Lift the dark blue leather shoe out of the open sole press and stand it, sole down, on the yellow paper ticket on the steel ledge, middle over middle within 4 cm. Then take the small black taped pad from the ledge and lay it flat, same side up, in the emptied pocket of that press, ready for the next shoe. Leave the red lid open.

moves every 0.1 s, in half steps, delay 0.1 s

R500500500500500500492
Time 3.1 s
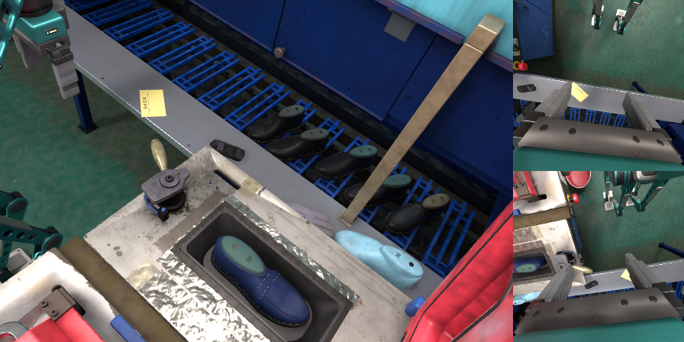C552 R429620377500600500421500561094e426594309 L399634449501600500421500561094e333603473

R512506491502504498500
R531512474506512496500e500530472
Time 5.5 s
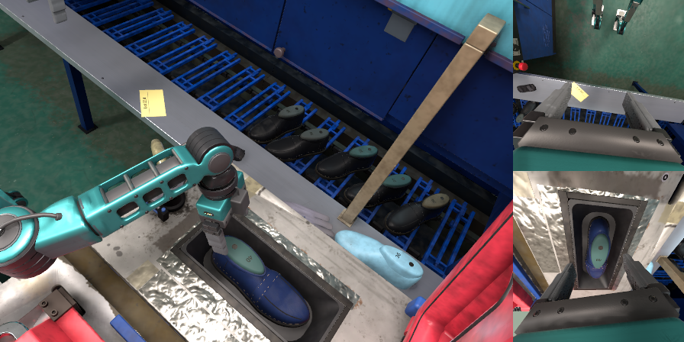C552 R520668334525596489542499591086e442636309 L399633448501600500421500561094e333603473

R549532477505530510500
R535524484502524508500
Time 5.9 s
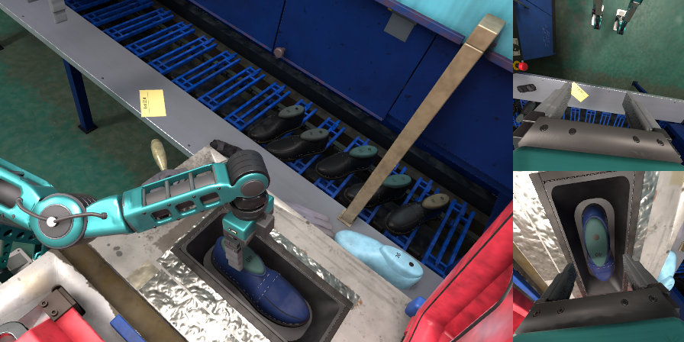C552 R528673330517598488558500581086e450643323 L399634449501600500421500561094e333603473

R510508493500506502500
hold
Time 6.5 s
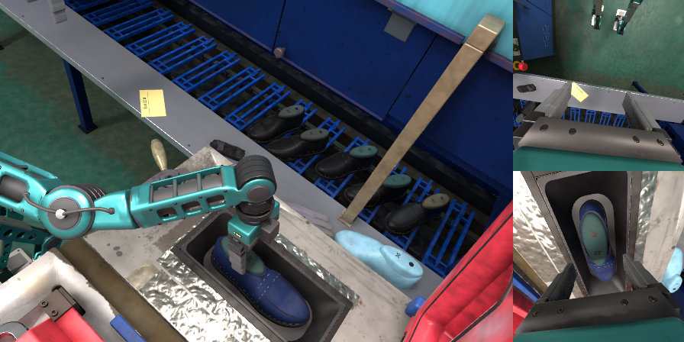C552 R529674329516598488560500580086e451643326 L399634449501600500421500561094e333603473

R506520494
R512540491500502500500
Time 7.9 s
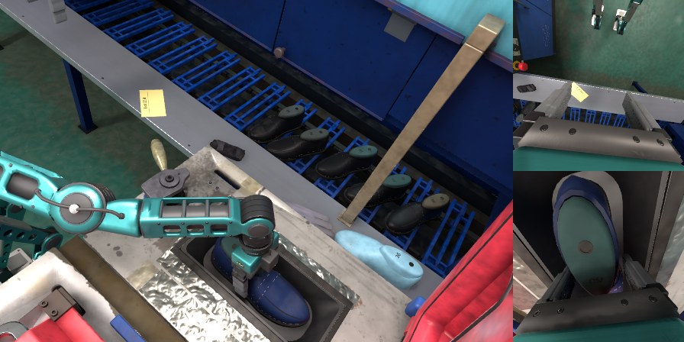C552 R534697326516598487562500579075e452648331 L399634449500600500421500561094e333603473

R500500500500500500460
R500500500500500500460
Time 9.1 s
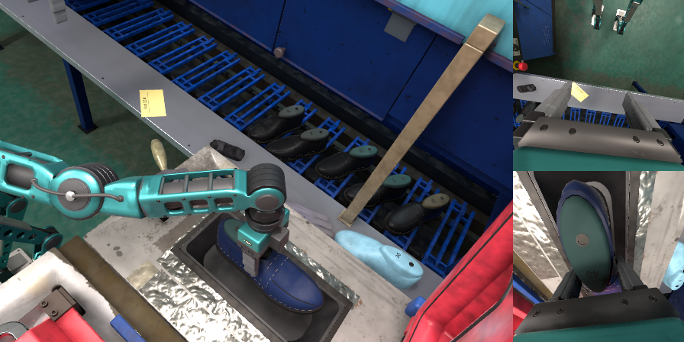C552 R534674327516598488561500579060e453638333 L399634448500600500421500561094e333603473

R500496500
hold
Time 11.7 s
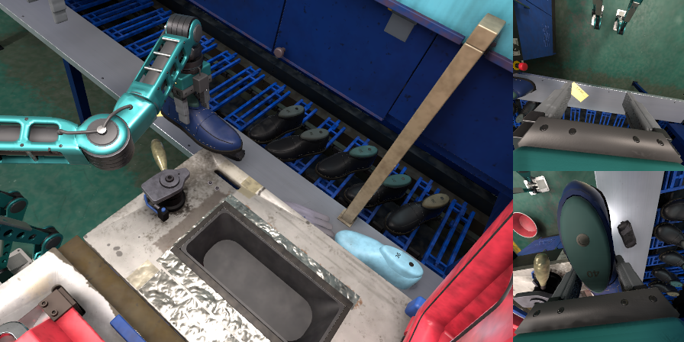C552 R487670420516598487561500579060e455636358 L399634449500600500421500561094e333603473

R422498577e487470555
R426500576e483484561
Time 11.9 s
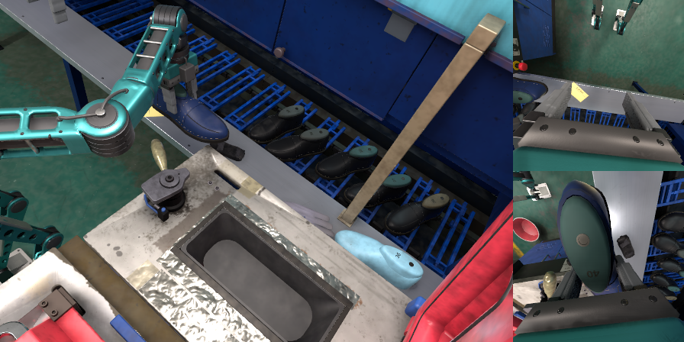C552 R476671431516598487561500579060e453631367 L399634449500600500421500561094e333604472

R428510576
R432516576
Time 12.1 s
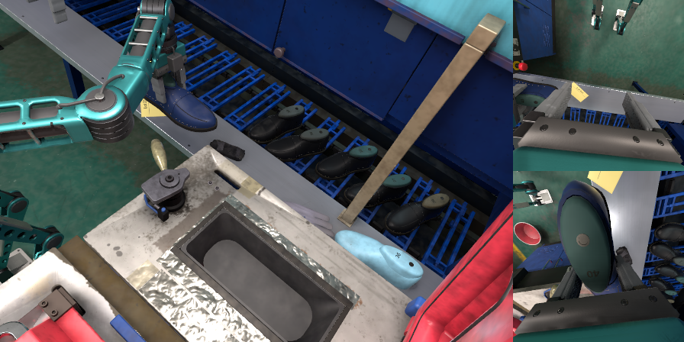C552 R468673440516598487561500579060e451631374 L399634449500600500421500561094e333604472

R432518574
R432518576
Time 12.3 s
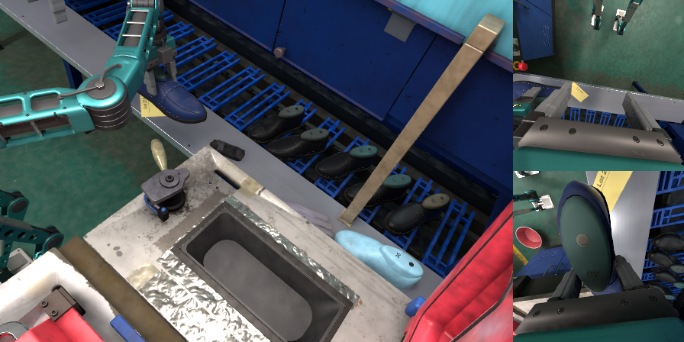C552 R463675446516598487561500579060e450631378 L399634449500600500421500561094e333604472

R437520582
R447530587
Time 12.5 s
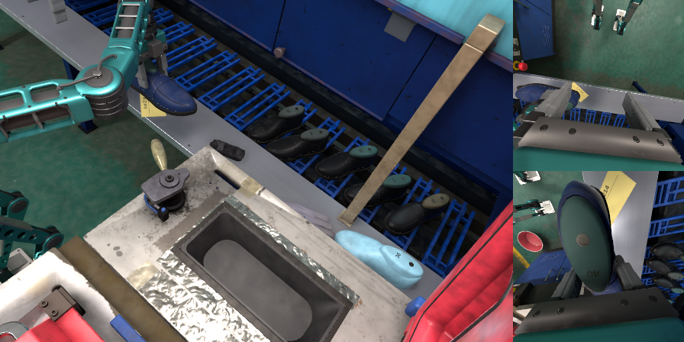C552 R455677455516598487561500579060e446632386 L399634449500600500421500561094e333604472

R465546588
R478564577
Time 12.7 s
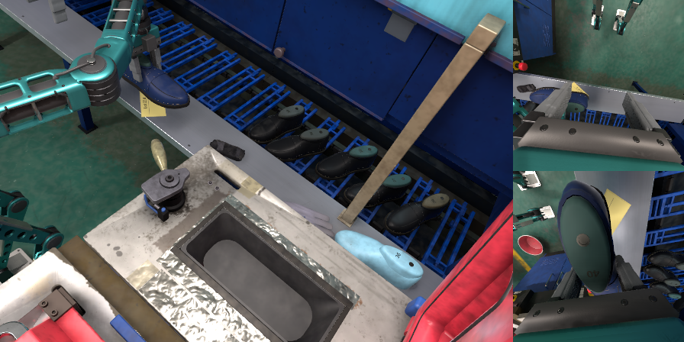C552 R450684468516598487561500579060e436635401 L399634449500600500421500561094e333604472

R487576559
R494578536
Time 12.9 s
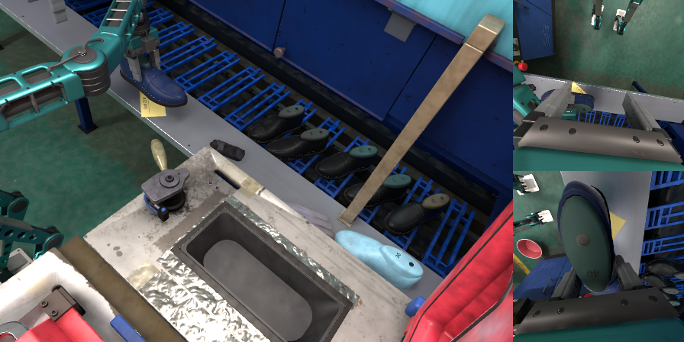C552 R448690473516598487561500579060e433637405 L399634449500600500421500561094e333604472

R499568520
R500554508
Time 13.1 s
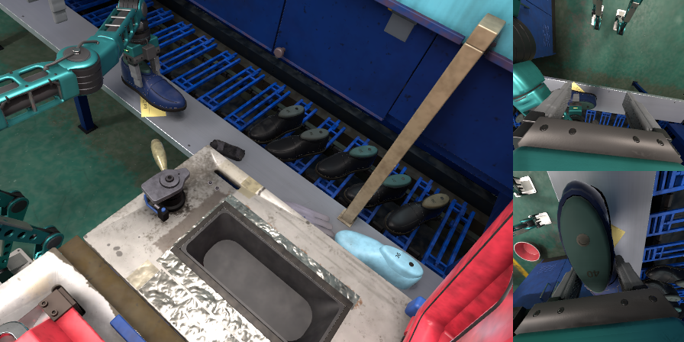C552 R448701477516598488561500579060e425643411 L399634449500600500421500561094e333604472

R502540502
R502528500
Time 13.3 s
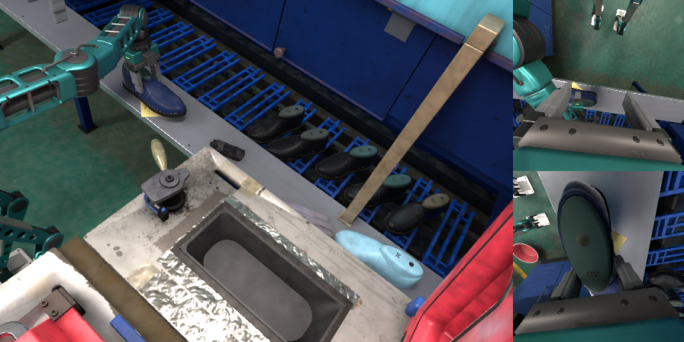C552 R448706477516598488561500579060e424646412 L399634449500600500421500561094e333604472

R498522500
R496514500500500500490
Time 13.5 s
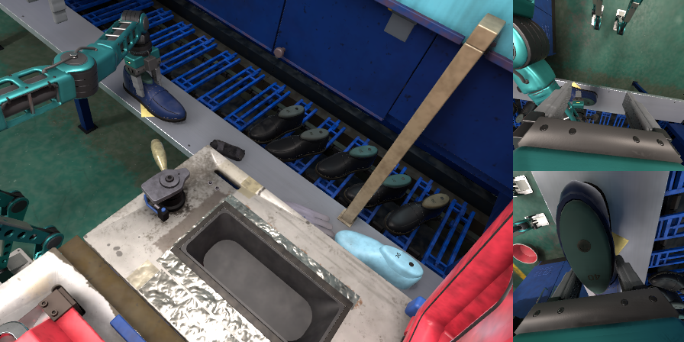C552 R448708477516598487561500579060e422647413 L399633448500600500421500561094e333604472

hold
hold
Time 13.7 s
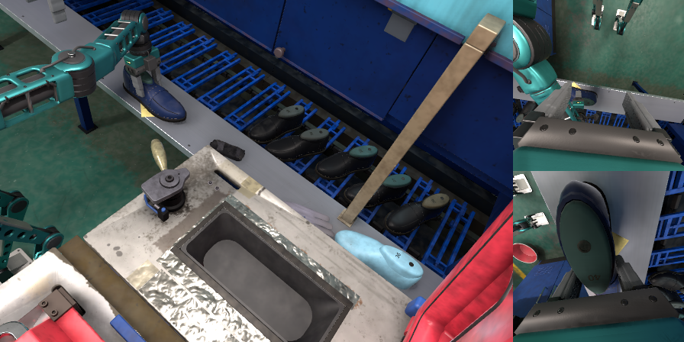C552 R448708477517598487561500579060e422647413 L399633448501600500421500561094e333604472

hold
hold
R500496500500500500500
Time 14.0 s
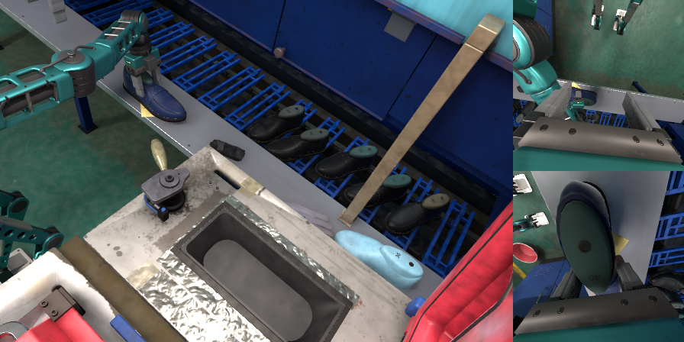C552 R448708477517598487561500579060e422647413 L399634448501600500421500561094e333604472

hold
hold
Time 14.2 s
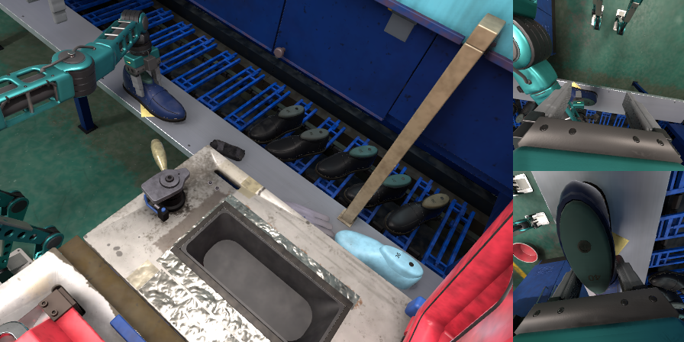C552 R448708478516598487561501579060e422647413 L399634449500600500421500561094e333604472

hold
R500494500
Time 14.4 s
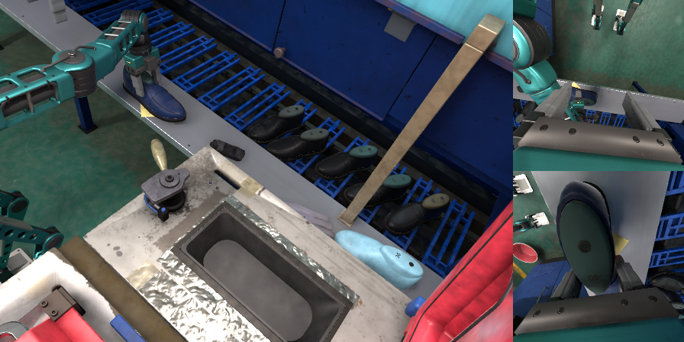C552 R448708477516598487561500579060e422647413 L399634449500600500421500561094e333604472

hold
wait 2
R498500500500500500520
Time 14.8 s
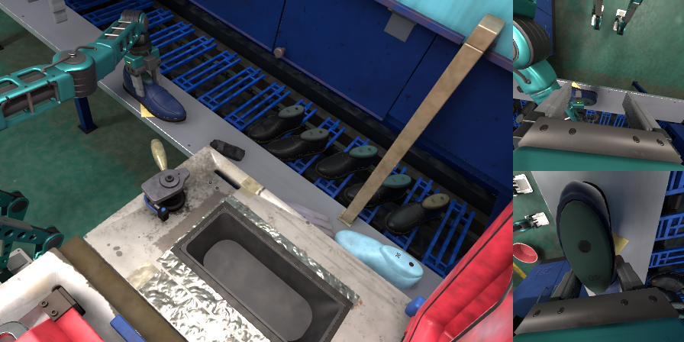C552 R448708478516598487561500579060e422647413 L399634449500600500421500561094e333604472

hold
hold
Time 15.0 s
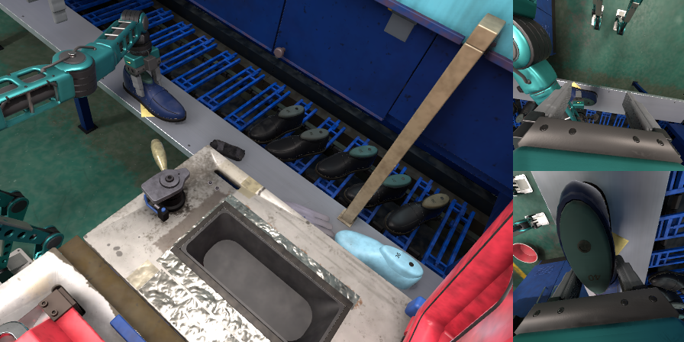C552 R448708478516598487561500579069e422647413 L399633448501600500421500561094e333604472

hold
hold
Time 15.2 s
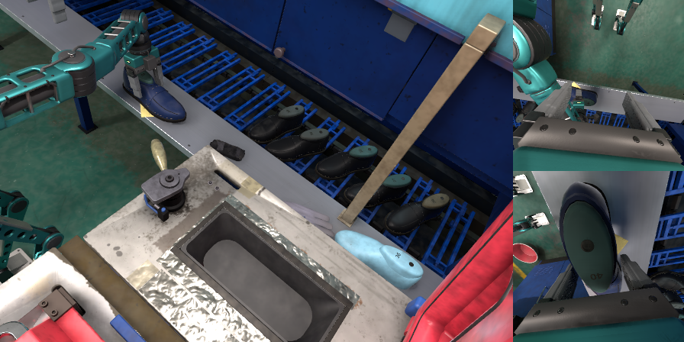C552 R448708478516598487561500579080e422647413 L399634448500600500421500561094e333604472

hold
R502496498
R504480498502500500500
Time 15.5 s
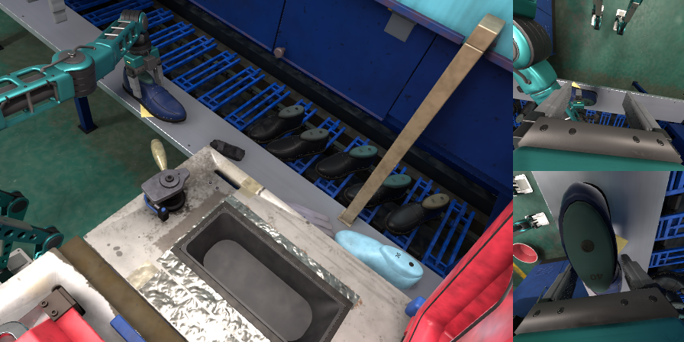C552 R448708478516598487561500579080e422647413 L399634448500600500421500561094e333604472

R512462491502498500500
R535452476500494498500
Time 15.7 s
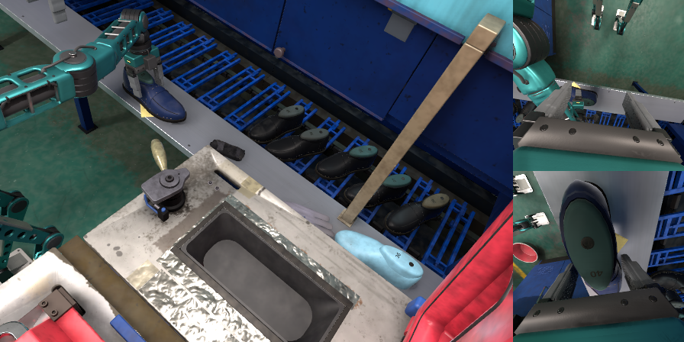C552 R448705477517598488561499579080e425644411 L399634449500600500421500561094e333604472

R560452460498492498500
R577476449496490498500
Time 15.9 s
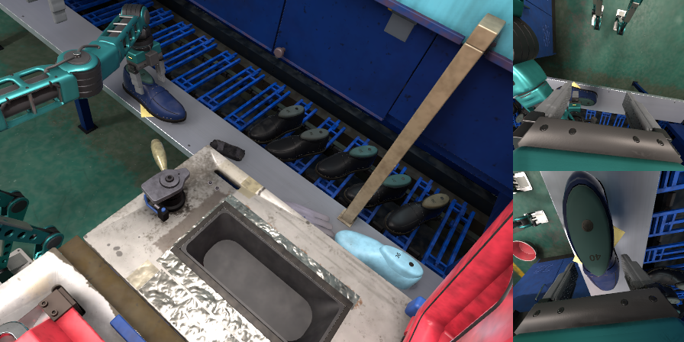C552 R453699474518598488559499581080e431641406 L399634449501600500421500561094e333604472

R585502445496488496486
R589516445498486496500
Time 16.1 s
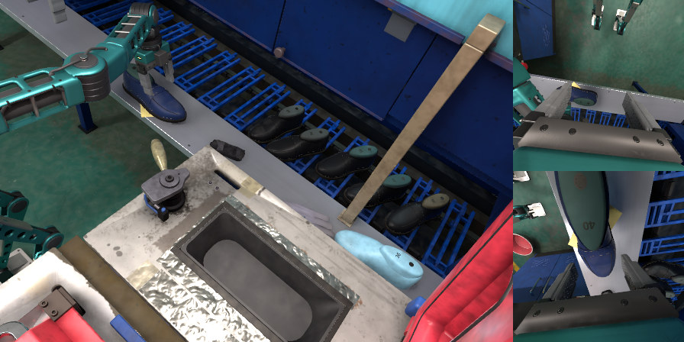C552 R462698468519597487555500583080e436641401 L399634448501600500421500561094e333604472

R589520445498486496500
R589520443498486494500
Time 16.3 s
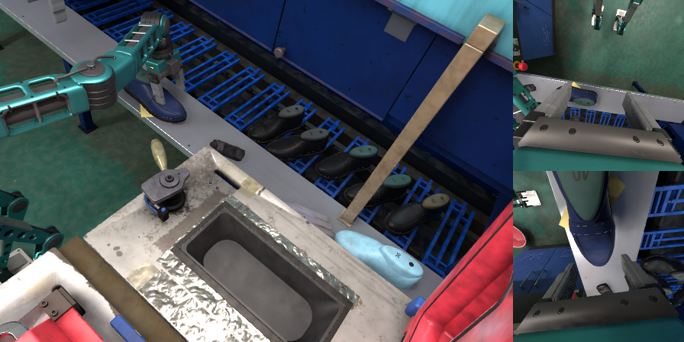C552 R472699461521597488551500586071e440642396 L399634449501600500421500561094e333604472

R589518443498486494500
R591516441498488496500
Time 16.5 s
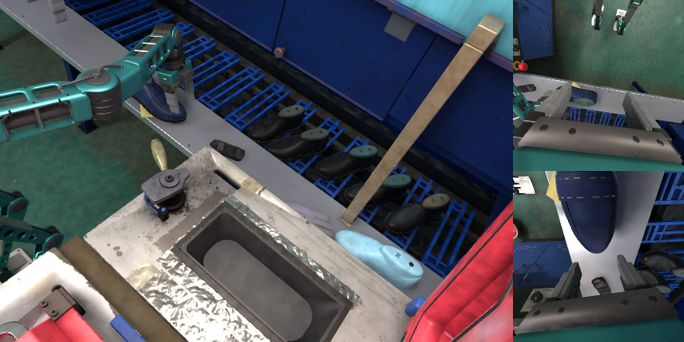C552 R480701456524596488547500588066e442642394 L399634449501600500421500561094e333604472

R589510441498488496500
R585502443498486494500
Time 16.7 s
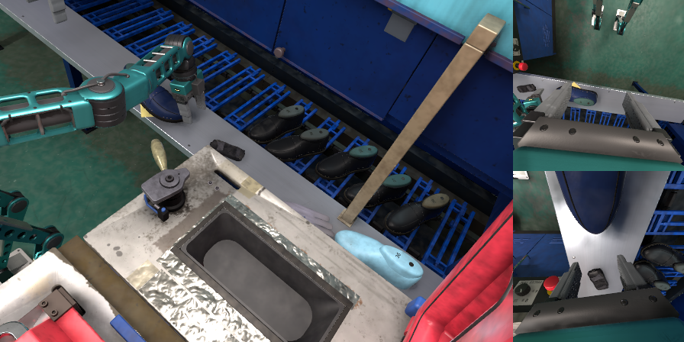C552 R492703448526596488542500591066e446643387 L399634449501600500421500561094e333604472

R577494447498486494500
R563492454498490496500
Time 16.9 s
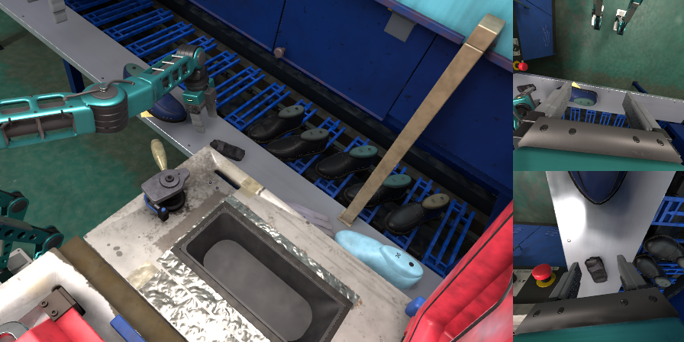C552 R501703442528595489536500593066e447643384 L399634448501600500421500561094e333604472

R550490465500492496500
R533492476
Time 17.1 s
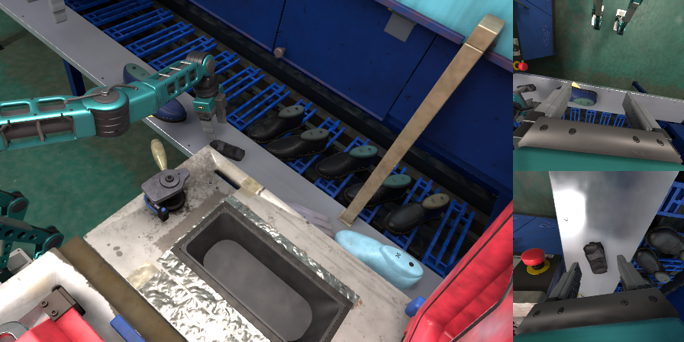C552 R506703438530595489534500594066e448643383 L399634448501600500421500561094e333604472

R521496485500498498500
R510500493
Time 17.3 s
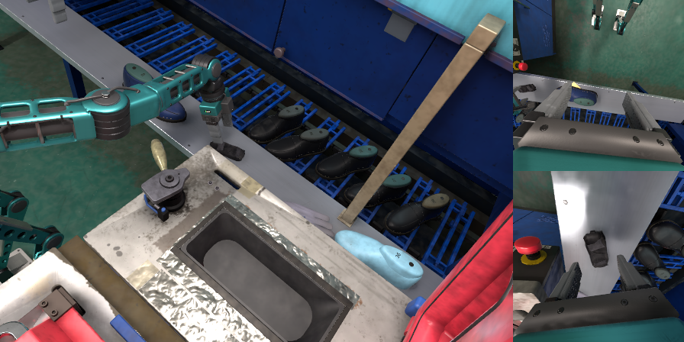C552 R511701434531595490531500595066e449643382 L399634448501600500421500561094e333604472

hold
hold
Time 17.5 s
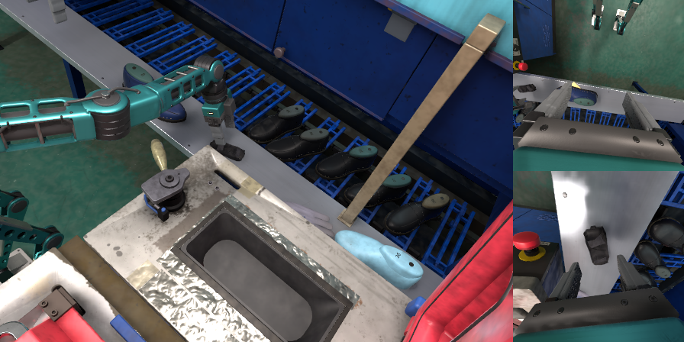C552 R511701434531594490531500595066e449643381 L399634449501600500421500561094e333604472

R498504500
R496520502
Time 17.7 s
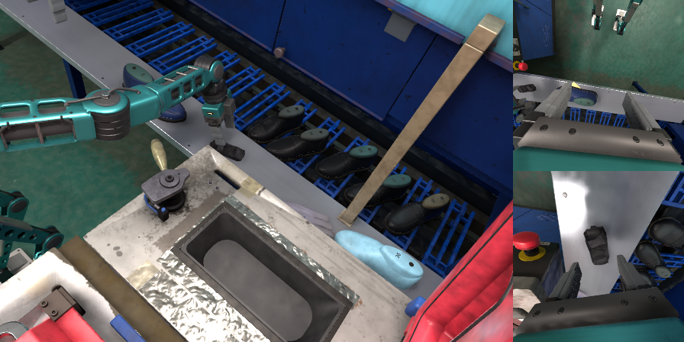C552 R511702434531594490531500595066e449643381 L399634448500600500421500561094e333604472

R496538504
R496548504
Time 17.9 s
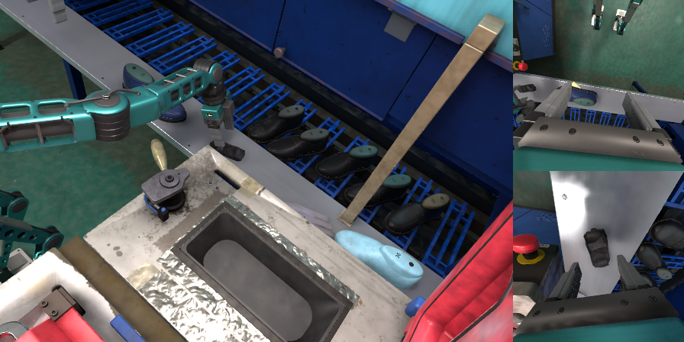C552 R511705434531594490531500595066e448644382 L399634448501600500421500561094e333604472

R496550502500502500500
R498542502
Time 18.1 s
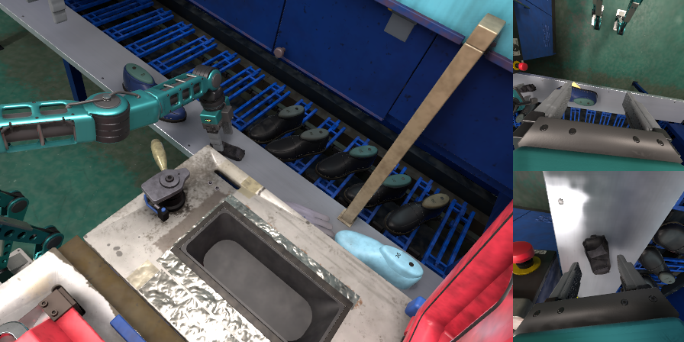C552 R510712434531594490532500595066e447648384 L399634448500600500421500561094e333604472

R498534500
R500524498
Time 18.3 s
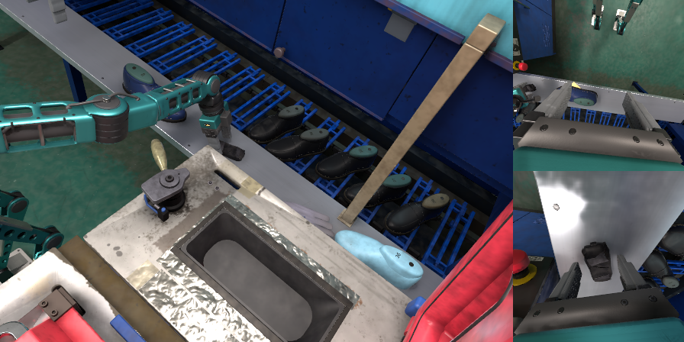C552 R510715435531594490532500595066e446650385 L399634449501600500421500561094e333604472

R500518500
hold
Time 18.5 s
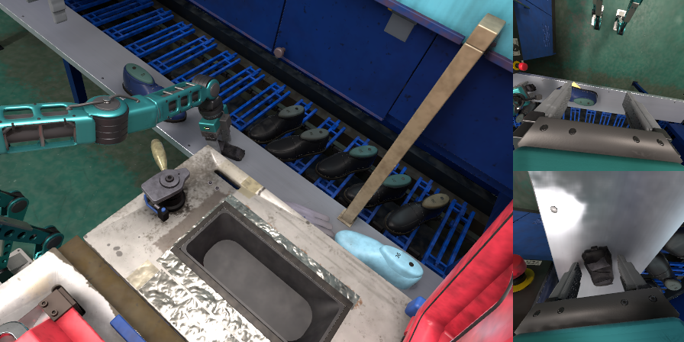C552 R510717434531594490532500595066e446651385 L399634448500600500421500561094e333604472

R500504500
R500504500
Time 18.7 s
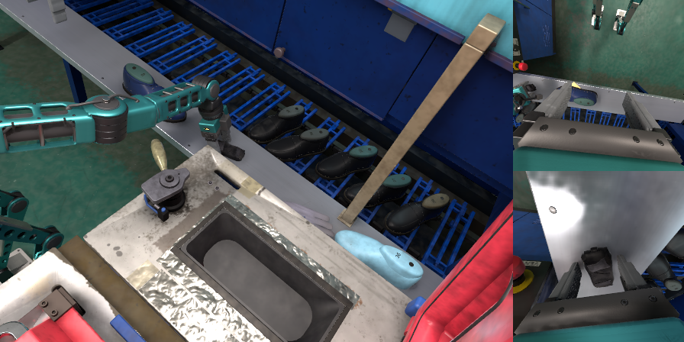C552 R510717434531594490532500595066e446651386 L399633448501600500421500561094e333604472

R500504500500500500460
R500504500500500500460
R500504500500500500460
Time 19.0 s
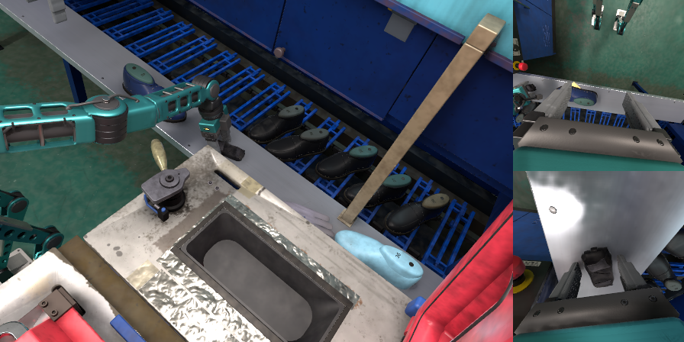C552 R510717434531594489532500595061e446651386 L399634448501600500421500561094e333604472

R500504500500500500460
R500504500500500500460
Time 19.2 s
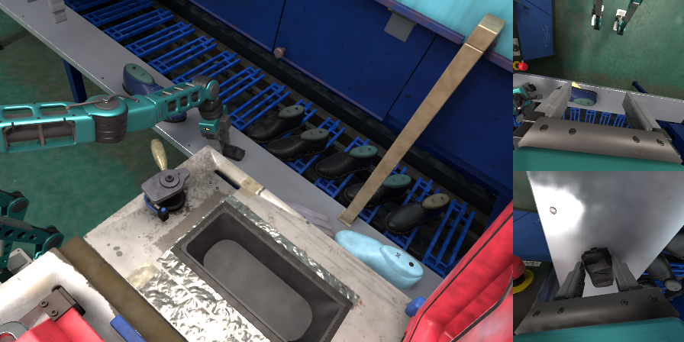C552 R510717434531594489532500595048e446651386 L399634448501600500421500561094e333604472

R500504500500500500490
R502494500500500500490
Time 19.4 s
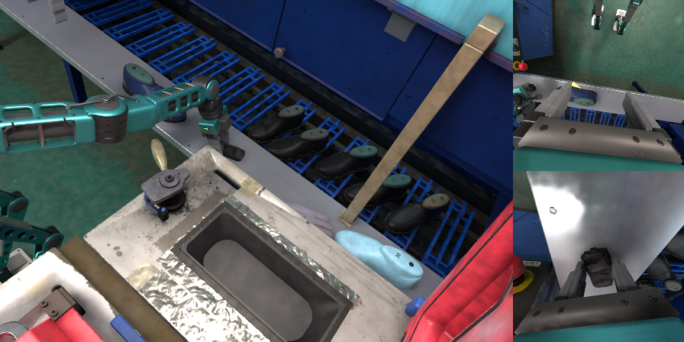C552 R510717434531594489532500595047e445651386 L399634448501600500421500561094e333604472

R502478498500500500490
R502454498
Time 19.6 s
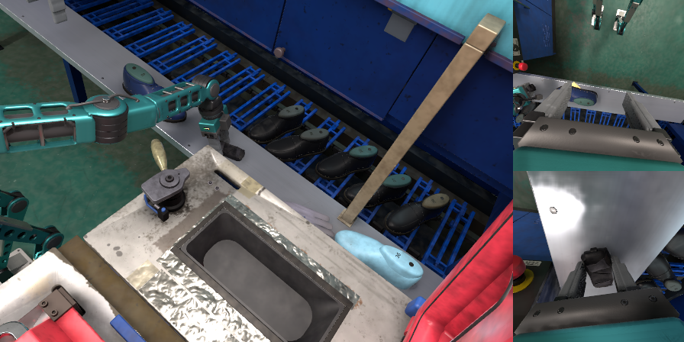C552 R510717434531594489532500595047e446651386 L399634449500600500421500561094e333604472

R500438500
R498436502
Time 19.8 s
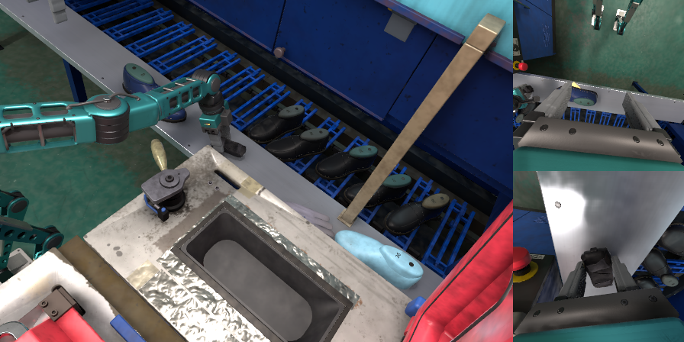C552 R510711434532594490532500595047e447648384 L399634448500600500421500561094e333604472

R498446500
R500464498
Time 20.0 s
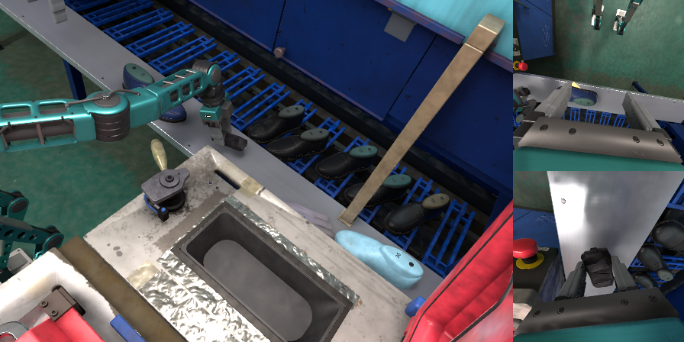C552 R510704435532594490532500595047e448645382 L399634449500600500421500561094e333604472

hold
R500498502
